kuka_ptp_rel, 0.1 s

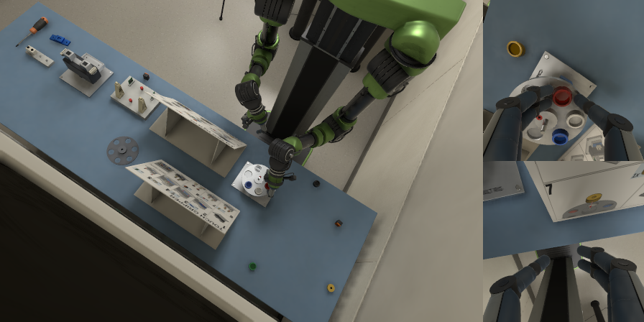R joints -14 -25 140 38 -98 120, 286 -102 91, 0 0 -100, -9 -100 0, 41, tips 0 -29 146, 12 29 146, -12 29 146. L joints -25 1 116 -31 -91 -134, 475 97 85, 0 0 -100, 88 48 0, 31, tips 0 24 146, 12 -23 147, -12 -25 147. Torso joints 639. Base. Camera 904 68 1328, -34 -10 -93, -54 84 11

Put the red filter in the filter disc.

R: GRIP(40.9)
L: GRIP(38.1)
